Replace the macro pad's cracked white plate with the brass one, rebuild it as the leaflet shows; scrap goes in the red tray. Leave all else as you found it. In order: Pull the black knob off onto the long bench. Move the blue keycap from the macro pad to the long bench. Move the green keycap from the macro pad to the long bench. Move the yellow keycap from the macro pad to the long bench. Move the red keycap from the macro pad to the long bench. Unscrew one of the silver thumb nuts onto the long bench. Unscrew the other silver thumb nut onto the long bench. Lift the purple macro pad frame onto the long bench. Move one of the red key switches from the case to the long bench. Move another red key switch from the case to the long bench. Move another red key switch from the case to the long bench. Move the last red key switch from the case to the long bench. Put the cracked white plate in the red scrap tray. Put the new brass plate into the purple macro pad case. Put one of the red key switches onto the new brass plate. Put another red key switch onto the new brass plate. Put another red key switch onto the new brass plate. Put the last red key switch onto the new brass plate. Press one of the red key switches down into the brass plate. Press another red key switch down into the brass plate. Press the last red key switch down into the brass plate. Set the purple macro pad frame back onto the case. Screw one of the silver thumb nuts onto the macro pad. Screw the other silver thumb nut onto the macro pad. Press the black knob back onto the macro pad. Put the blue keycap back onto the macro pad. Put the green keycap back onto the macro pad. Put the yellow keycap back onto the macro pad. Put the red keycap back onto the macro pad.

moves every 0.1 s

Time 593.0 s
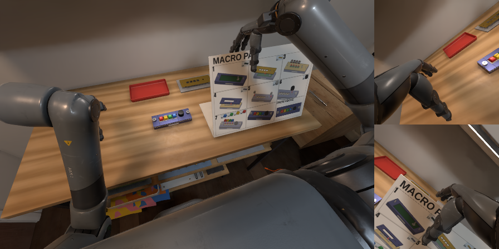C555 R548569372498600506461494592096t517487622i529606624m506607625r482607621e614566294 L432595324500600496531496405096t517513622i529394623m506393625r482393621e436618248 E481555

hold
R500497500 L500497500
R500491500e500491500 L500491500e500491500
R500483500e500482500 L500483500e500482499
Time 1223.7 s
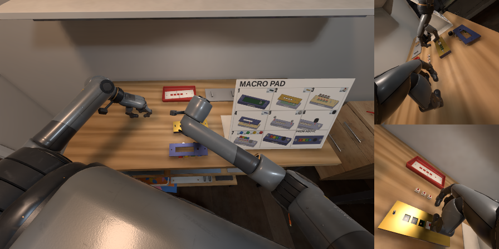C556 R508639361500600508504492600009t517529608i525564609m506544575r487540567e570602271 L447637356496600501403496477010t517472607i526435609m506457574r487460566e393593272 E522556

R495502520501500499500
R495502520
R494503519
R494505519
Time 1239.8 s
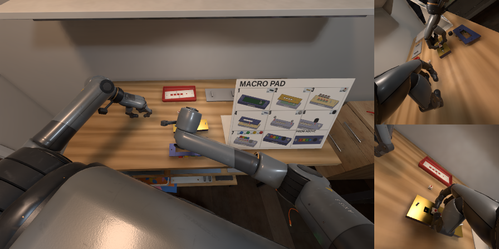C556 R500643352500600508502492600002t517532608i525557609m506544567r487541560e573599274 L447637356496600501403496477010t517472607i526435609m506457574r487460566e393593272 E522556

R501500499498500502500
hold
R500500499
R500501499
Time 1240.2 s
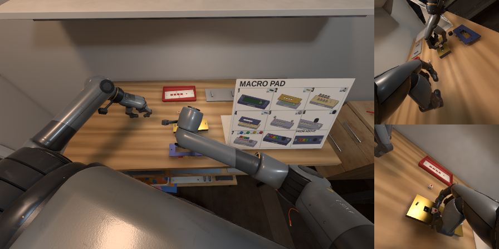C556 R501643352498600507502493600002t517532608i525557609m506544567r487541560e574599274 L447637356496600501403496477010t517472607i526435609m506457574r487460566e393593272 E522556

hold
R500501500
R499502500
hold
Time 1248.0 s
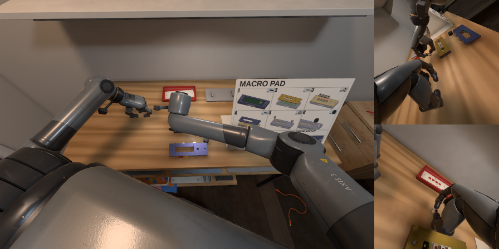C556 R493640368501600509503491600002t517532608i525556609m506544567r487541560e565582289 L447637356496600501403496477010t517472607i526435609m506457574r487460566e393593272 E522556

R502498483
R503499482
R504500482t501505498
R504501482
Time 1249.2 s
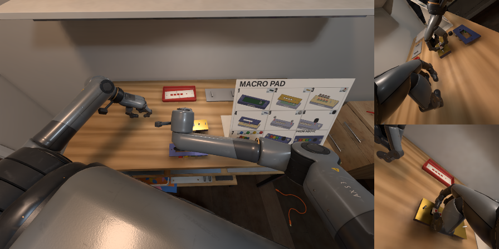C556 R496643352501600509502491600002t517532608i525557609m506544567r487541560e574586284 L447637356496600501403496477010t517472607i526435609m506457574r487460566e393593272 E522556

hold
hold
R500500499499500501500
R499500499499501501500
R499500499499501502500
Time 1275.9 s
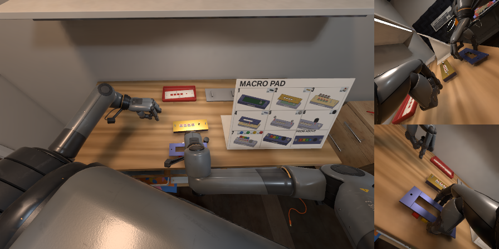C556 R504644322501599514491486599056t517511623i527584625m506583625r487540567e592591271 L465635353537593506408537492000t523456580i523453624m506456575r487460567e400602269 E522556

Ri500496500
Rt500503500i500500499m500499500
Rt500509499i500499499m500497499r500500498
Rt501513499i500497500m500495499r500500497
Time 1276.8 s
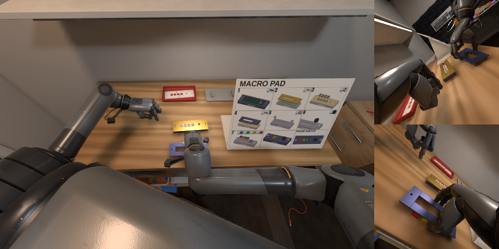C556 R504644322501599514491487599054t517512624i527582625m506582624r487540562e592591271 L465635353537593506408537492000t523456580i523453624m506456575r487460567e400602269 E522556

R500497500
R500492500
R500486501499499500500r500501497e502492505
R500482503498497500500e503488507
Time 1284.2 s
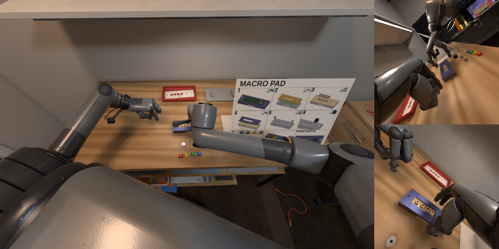C556 R508634348500600508485492598066t517506624i527587625m506588625r487540567e590581280 L465635353537593506408537492000t523456580i523453624m506456575r487460567e400602269 E522556

R511494476t500505500i500496500m500497500r500500499e517495491
R512497474498499500500t500504500m500496500r500499500
R513498473t500504500i500495500m500495500
R514498473499499500500t500499500i500499500m500499500r500500501
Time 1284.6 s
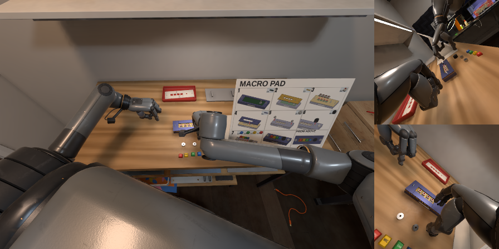C556 R513633337500600507484494598058t517509624i527583625m506584625r487540566e598579275 L465635353537593506408537492000t523456580i523453624m506456575r487460567e400602269 E522556

R514498473498499500500t500504500i500498500m500498500r500501500
R513497473498499500500t500501500i500498500m500498500
R513498473498499500500t500504500i500495500m500495500
R513497474t500504500i500495500m500495500e516494484
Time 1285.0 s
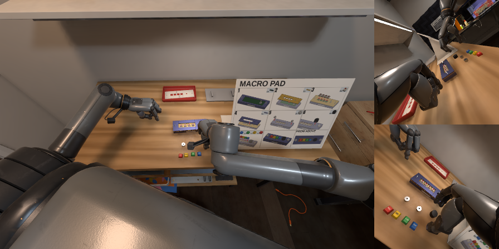C556 R519632326500600504482496598052t517512624i527580625m506581625r487541566e605579267 L465635353537593506408537492000t523456580i523453624m506456575r487460567e400602269 E522556

R514497474498499500500i500495500m500495500
R516498476t500504500i500496500m500495500
R518500477499498500500t500504500i500496500m500495500
R521502479499498499500t500504500
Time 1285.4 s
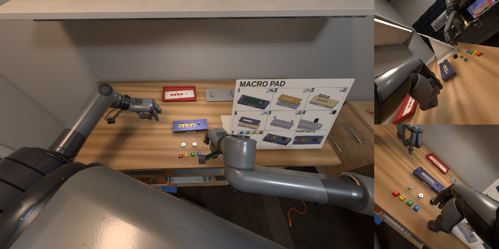C556 R526631315500600503480497598042t517516624i526575625m506575625r487541566e613577258 L465636353537593506408537492000t523456580i523453624m506456575r487460567e400603269 E522556

R524502482499499499500t500504500i500497500m500497500
R524503483498499500500t500505500
R522503485499498500500m500498500e512503464
R515502489t500502500i500498500m500498500e498535454
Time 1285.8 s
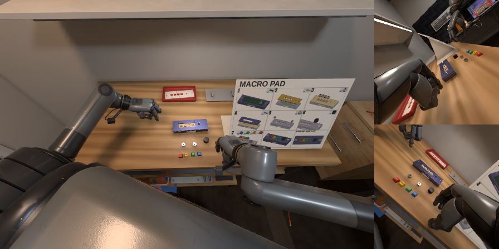C556 R535632309500600502478498598035t517521624i526572625m506572625r487541566e620575245 L465636353537593506408537492000t523456580i523453624m506456575r487460567e400603269 E522556

R511501493t500502500e483556447
R511502495t500506499i500496500m500496499r500500499e475555449
R511502495499500499500t500502500i500499500m500499500r500499500e472545456 L499500500
R511502495e470537461
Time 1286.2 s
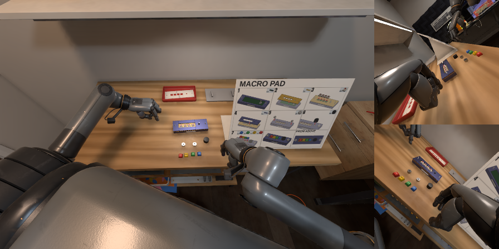C556 R540633306500600501478499597028t517525623i526569625m506569624r487541566e611596224 L465635353537593506408537492000t523456580i523453624m506456575r487460567e400602269 E522556

R517503495t500498500r500500501e469531459
R525506494i500501500m500501500e469525456
R526506495e477514463
R522505496e485505475
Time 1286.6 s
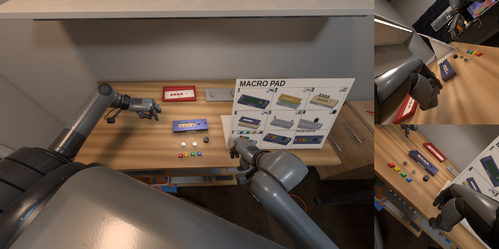C556 R550635304500600501478499597031t517523623i526571625m506570625r487540567e599606207 L465635353537593506408537492000t523456580i523453624m506456575r487460567e400603269 E522556

R515504498e493501485
R511504499e499499492
R506502500
hold
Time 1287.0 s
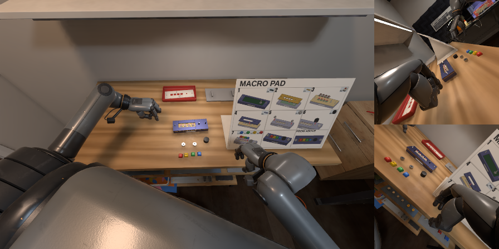C556 R554636303500600501478499597031t517523623i526571625m506571625r487540567e598605203 L465635353537593506408537492000t523456580i523453624m506456575r487460567e400602269 E522556

hold
R500500500
hold
Lt500500504i500495502m500500502
Lt499503520i502479505m500498516
Lt496522539i504460504m500480538
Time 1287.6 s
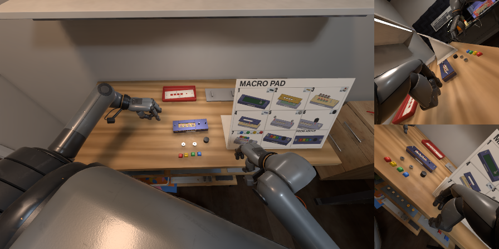C556 R554636304500600501478499597031t517523623i526571625m506571625r487540567e598605203 L465635353537593506408537492000t523456592i524442627m506456584r487460567e400602269 E522556

Lt494551538i505452500m500456546
Lt495553522m500446533
Lt497538505i502475495m500458514
Lt499517497m500474501
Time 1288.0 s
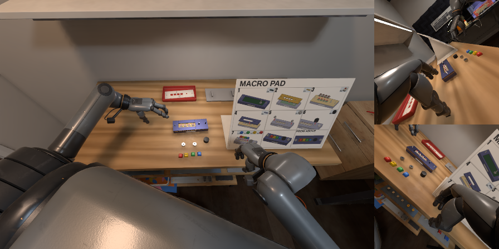C556 R554636304500600501478499597031t517523623i526571625m506571625r487540567e598605203 L465635353537593506408537492093t517510623i529399625m506402626r487460567e400602269 E522556

hold
hold
L504500496500498502500t500496501i500499500m500500499
L508499492499496504500t500492502i500502501m500503500
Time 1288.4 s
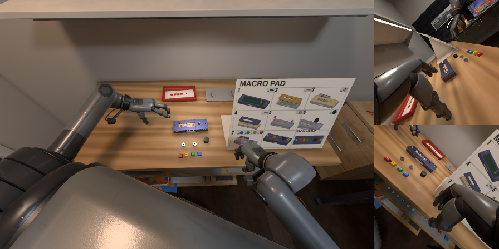C556 R554636303500600501478499597031t517523623i526571625m506571625r487540567e598605203 L466635352535594506407535490096t517511622i529395624m506394624r487460567e400602268 E522556

L511497487499495506500t500490502i500505501m500506500
L513496483499494508500t500490501i499507501m500508501
L514496482498493508500t500488500i499510500m500512500
L515496482498493508500t500489500i499506499m500512500
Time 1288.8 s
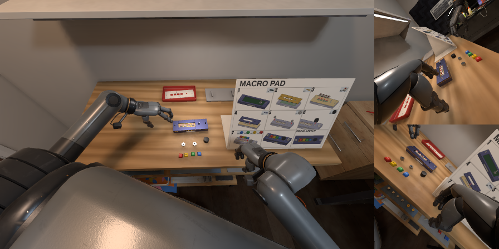C556 R554636304500600501478499597031t517523623i526571625m506571625r487540567e598605203 L471634345524597506405524480075t517497624i528407627m506405625r487460567e398600263 E522556

L515497483498493508500t500489500m500512500
L516498483498493508500i500505499m500512500
L517499483499493507500t500494500i499509499m500512500
L518501484499494506500t500496500i499510500m500510500
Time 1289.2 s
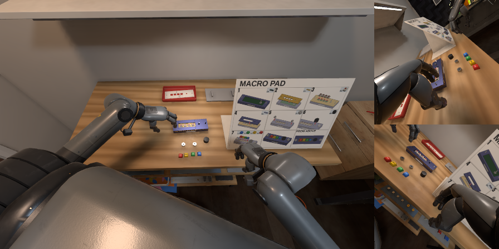C556 R554636304500600501478499597031t517523623i526571625m506571625r487540567e598605203 L478633338512599506406513470054t517488624i527415625m506420625r487460567e396599260 E522556

L518502485498495505500i499510500m500505500
L518503487498495504500t500495500i500505500m500505500
L518503487498495504500t500497500i500505500
L518503487498495504500t500497500i499506500m500505500
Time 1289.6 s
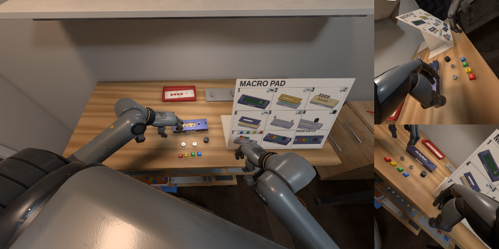C556 R554636304500600501478499597031t517523623i526571625m506571625r487540567e598605203 L486635332505600503408506462043t517484624i526423625m506426625r487460567e399601259 E522556

L518504487499495504500t500496500m500503500
L519504488499495504500t500496500i499506500m500504500
L519504487498495504500t500495500m500502500e516513501
L518504488498496504500t500495500i500504500m500503500e519515498
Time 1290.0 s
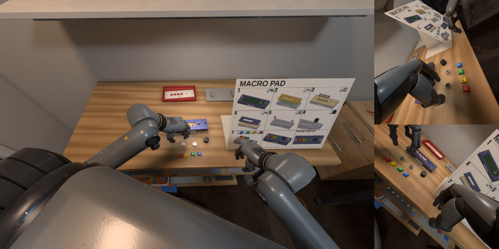C556 R554636304500600501478499597031t517523623i526571625m506571625r487540567e598605203 L494637327499600501411499455033t517480624i526430625m506430625r487460567e404606260 E522556

L514509490499497503500t500495500
L510514493499498502500t500497499i500503499
L505516496499498501500t500493499i500504499m500504499r500499498
L500515499t499498500i500500499m500501500r500499500
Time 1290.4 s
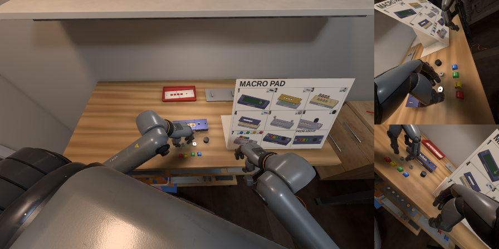C556 R554636304500600501478499597031t517523623i526571625m506571625r487540567e598605203 L497641325496600499412496452026t517475623i525433624m506432624r487460567e408610259 E522556

L499512500500500500500i500499500
L500507500r500500501
L500504500t500501500m500499500
hold
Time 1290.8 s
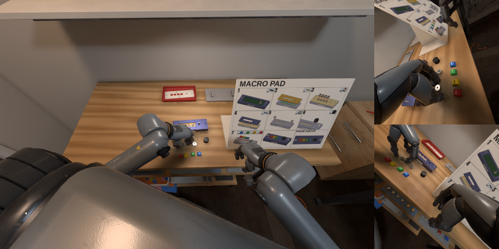C556 R554636304500600501478499597031t517523623i526571625m506571625r487540567e598605203 L497645325496600499412496452026t516474624i525432624m506432624r487459567e408609258 E522556

hold
Lt500495500i500504500m500505500
hold
hold
Lt500495500i500504500m500505500
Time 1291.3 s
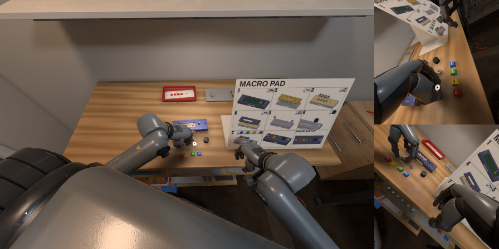C556 R554636304500600501478499597031t517523623i526571625m506571625r487540567e598605203 L497645325496600499412496452018t516471624i525436624m506437624r487459567e408609258 E522556

Lt500495500i500504500m500505500
Lt500495500m500505500
Lt500494500i500504500m500505500
Lt501494499i500504500m500505500
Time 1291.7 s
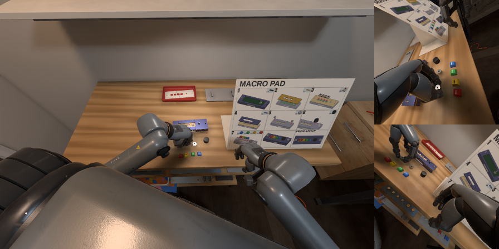C556 R554636304500600501478499597031t517523623i526571625m506571625r487540567e598605203 L497645325496600499412496452010t516468624i525440624m506442625r487459567e408609258 E522556

Li500504500m500505500
Lt501496499i500500499m500501499
Lt501492498i500502499m500502498r500500499
Lt501488496i500503498m500504497r500500497
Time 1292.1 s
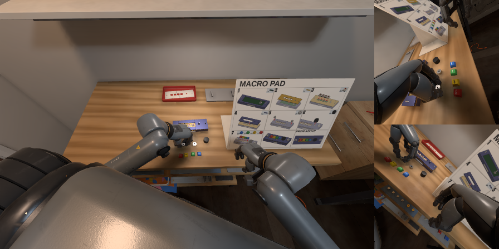C556 R554636304500600501478499597031t517523623i526571625m506571625r487540567e598605203 L497645325496600499412496452008t517466624i525440624m506443625r487459566e408609258 E522556

Li500504499
Lt501490497r500500497
Li500505499r500500497
Lr500500497
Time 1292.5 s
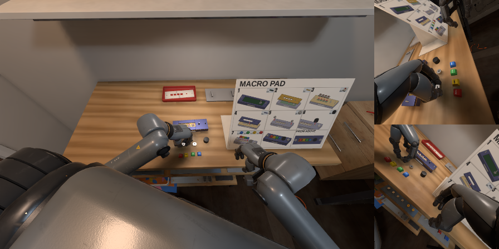C556 R554636304500600501478499597031t517523623i526571625m506571625r487540567e598605203 L497645325496600499412496452006t517465623i525440624m506443624r487459562e408609258 E522556

hold
Lr500500497
hold
L500498500
L500494500r500499498
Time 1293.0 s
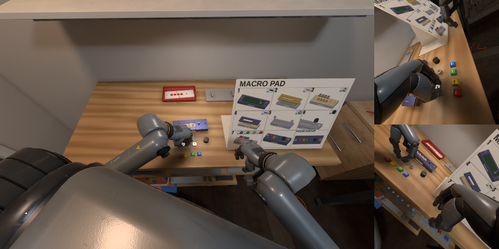C556 R554636304500600501478499597031t517523623i526571625m506571625r487540567e598605203 L497645324496600499412496452006t517465623i525441625m506443624r487459559e408609258 E522556

L499488501
L498484502
L497482504t500491497r500499498
L497483506
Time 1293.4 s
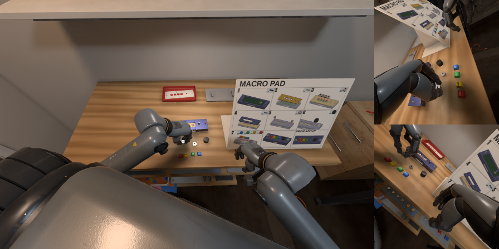C556 R554636304500600501478499597031t517523623i526571625m506571625r487540567e598605203 L496639325496600499412496452006t517465623i525441625m506443624r487458557e408609260 E522556

L496487509500499500500
L494492513500497500500
L493495516500496500500
L493497517500496500500
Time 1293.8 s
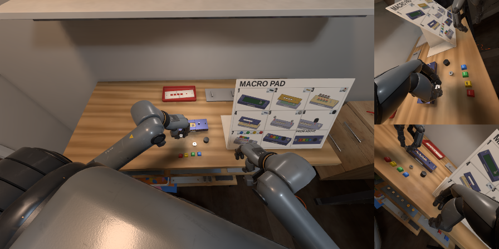C556 R554636304500600501478499597031t517523623i526571625m506571625r487540567e598605203 L494635330496600499414496449006t516465623i525441625m506443624r486457556e408609263 E522556

L492499517500496500500
L492500517500496500500
L492499517500495500500
L493499517500495500500
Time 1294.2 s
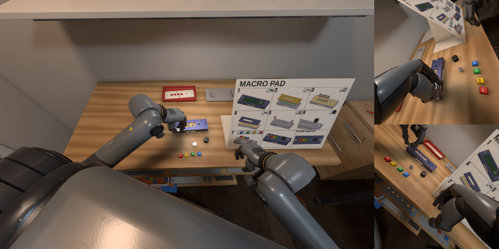C556 R554636304500600501478499597031t517523623i526571625m506571625r487540567e598605203 L491634338496600499417496444006t516465623i525441625m506443624r486457556e409609266 E522556

L493499517501496501500
L493499517501496501500
L493500516500496500500e505503505
L495502512
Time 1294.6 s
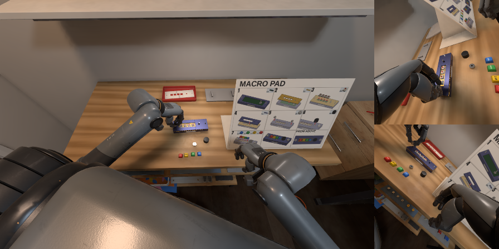C556 R554636304500600501478499597031t517523623i526571625m506571625r487540567e598605203 L488634345496600499421496439006t516465623i525441625m506443624r486457556e410610269 E522556

L497504507500499500500
L499505502
L500505500
hold
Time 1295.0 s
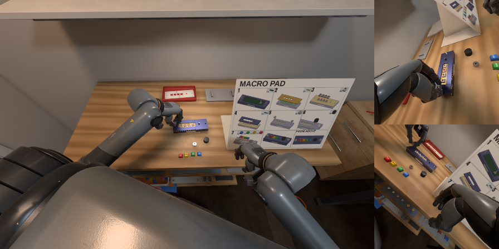C556 R554636303500600501478499597031t517523623i526571625m506571625r487540567e598605203 L487636347496600499421496438006t516465623i525441625m506443624r486457556e410610269 E522556

hold
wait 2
L499500500
L499500501
hold
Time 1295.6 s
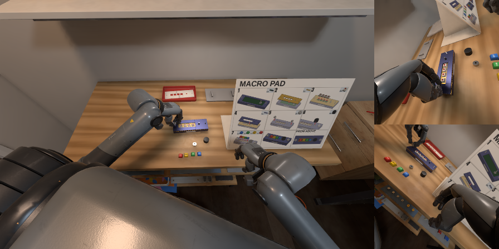C556 R554636304500600501478499597031t517523623i526571625m506571625r487540567e598605203 L487636347496600499421496438006t516465623i525441625m506443624r486457556e410610269 E522556

L500501500
L500502500
hold
L500501500
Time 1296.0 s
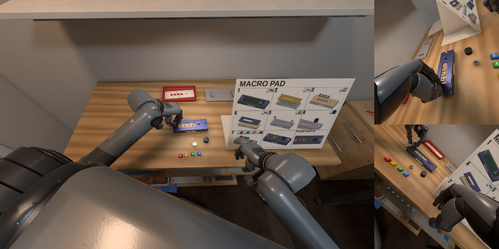C556 R554636304500600501478499597031t517523623i526571625m506571625r487540567e598605203 L487637347496600499421496438006t516465623i525441625m506443624r486457556e410610269 E522556

L500502500t501492498i500506498
L500503500
L500503500
L500502500
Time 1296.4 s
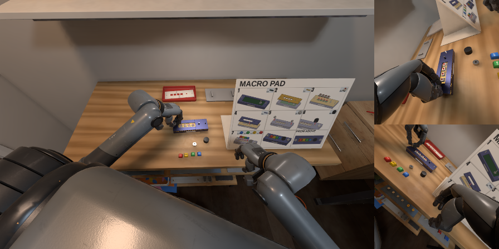C556 R554636304500600501478499597031t517523623i526571625m506571625r487540567e598605203 L487638347496600499421496438006t516465624i525441624m506444624r486457556e410610269 E522556

L500501499
L500501499
hold
L499501500
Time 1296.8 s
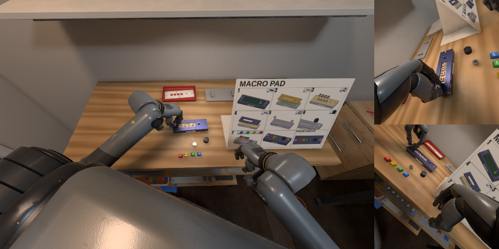C556 R554636303500600501478499597031t517523623i526571625m506571625r487540567e598605203 L487638347496600499421496438006t516465624i525441624m506444624r486457556e410611268 E522556

L500499500
hold
hold
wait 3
L499500500500501500500
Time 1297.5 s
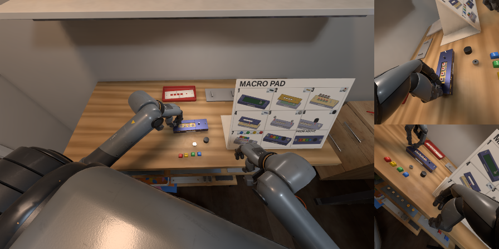C556 R554636303500600501478499597031t517523623i526571625m506571625r487540567e598605203 L487638347496600499421496438006t516465624i525441624m506444624r486457556e410611268 E522556

L499501499500506500500
L499501500500512500500
L499502500500519500500
L499502500500525500500
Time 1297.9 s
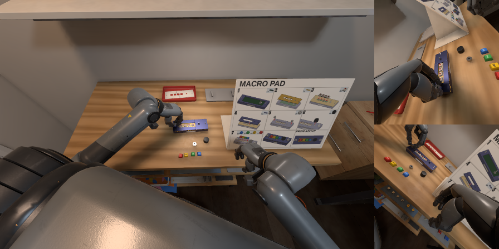C556 R554636304500600501478499597031t517523623i526571625m506571625r487540567e598605203 L487638347496600500412496452006t516465624i525441624m506444624r486457556e407608272 E522556

L499501500500527500500
L499501500499527500500
L499501500499528500500
L500501500500528500500
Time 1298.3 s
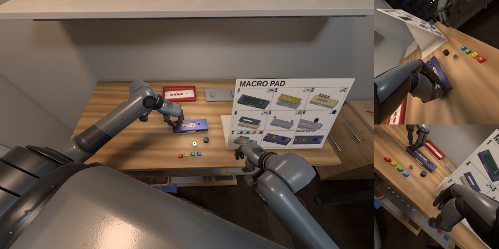C556 R554636304500600501478499597031t517523623i526571625m506571625r487540567e598605203 L486638347496600502400496496006t516465624i525441624m506444624r486457556e404602282 E522556

L500501500500528500500
L499501500499527500500
L499501500499527500500
L500501500500527500500
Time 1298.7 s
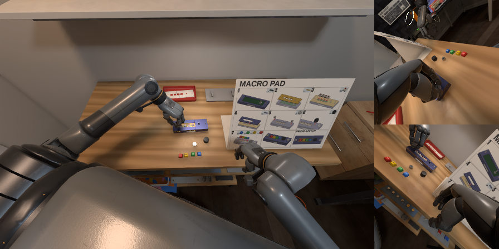C556 R554636303500600501478499597031t517523623i526571625m506571625r487540567e598605203 L485639347497600503407496536006t516465624i525441624m506444624r486457556e406599293 E522556

L500501500500527500500
L500500500500527501500
L500500500500528501500
L500501500499528500500
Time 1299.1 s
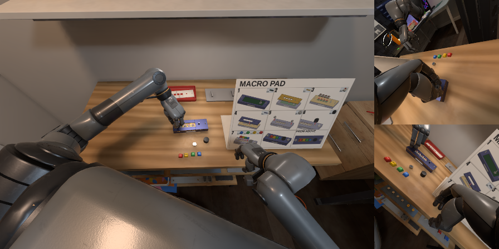C556 R554636303500600501478499597031t517523623i526571625m506571625r487540567e598605203 L484638347498600505429496570006t516465624i525441624m506444624r486457556e410596303 E522556

L500501500499527500500
L500500500500525500500
L500500500500521500500
L500500500500515500500
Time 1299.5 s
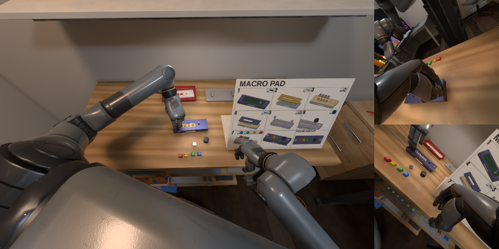C556 R554636303500600501478499597031t517523623i526571625m506571625r487540567e598605203 L484638348500600504454496589006t516465624i525441624m506444624r486457556e416594310 E522556

L500501500500507500500
hold
L499500500
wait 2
Lt500494498i500503499m500503499
Lt500498500i500501500m500501500
Lt500501500i500499500m500499500
Lt500501500i500499500m500499500
